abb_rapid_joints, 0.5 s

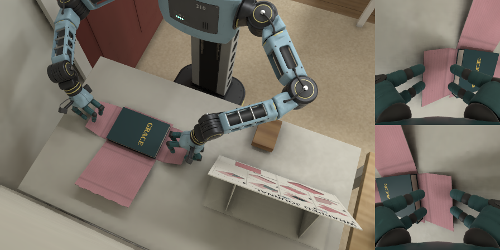R joints 62 53 -63 90 -90 70 -57, 557 -202 34, 20 45 -87, -1 -89 -46, 39, tips 19 -27 112, 19 27 112, -19 31 115, -19 -27 112. L joints 68 54 -74 102 -97 62 -34, 533 148 35, 26 -41 -87, 13 -88 46, 39, tips 19 27 112, 19 -28 112, -19 -30 114, -19 27 112. Torso joints 622. Base. Camera 852 379 1155, -35 -20 -92, -45 89 -3
T_ROB_R: MoveAbsJ [61.7,53.1,-62.6,90.1,-90.0,69.6,-56.5], vmax, fine, tool0;
T_ROB_R: g_MoveTo 38.6;
T_ROB_R: Set_thumb [18.6,-27.4,111.7];
T_ROB_R: Set_index [18.6,27.4,111.8];
T_ROB_R: Set_middle [-18.6,31.0,114.6];
T_ROB_R: Set_ring [-18.6,-27.2,111.7];
T_ROB_L: MoveAbsJ [67.9,53.9,-73.6,102.4,-96.8,62.3,-33.6], vmax, fine, tool0;
T_ROB_L: g_MoveTo 38.6;
T_ROB_L: Set_thumb [18.6,27.3,111.9];
T_ROB_L: Set_index [18.6,-27.5,111.8];
T_ROB_L: Set_middle [-18.6,-30.0,113.9];
T_ROB_L: Set_ring [-18.6,27.0,111.6];
Set_torso [622.3];
Set_base [0.0,0.0,0.0];

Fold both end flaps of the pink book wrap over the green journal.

T_ROB_R: MoveAbsJ [66.2,50.2,-61.9,93.4,-90.8,73.5,-48.8], vmax, fine, tool0;
T_ROB_R: g_MoveTo 38.7;
T_ROB_R: Set_thumb [18.6,-27.5,111.7];
T_ROB_R: Set_index [18.6,28.0,112.4];
T_ROB_R: Set_middle [-18.6,25.5,109.7];
T_ROB_R: Set_ring [-18.6,-27.4,111.8];
T_ROB_L: MoveAbsJ [72.6,48.9,-72.1,102.8,-96.8,67.3,-27.5], vmax, fine, tool0;
T_ROB_L: g_MoveTo 38.3;
T_ROB_L: Set_thumb [18.6,27.2,111.6];
T_ROB_L: Set_index [18.6,-27.2,111.9];
T_ROB_L: Set_middle [-18.6,-27.0,110.9];
T_ROB_L: Set_ring [-18.6,27.3,111.7];
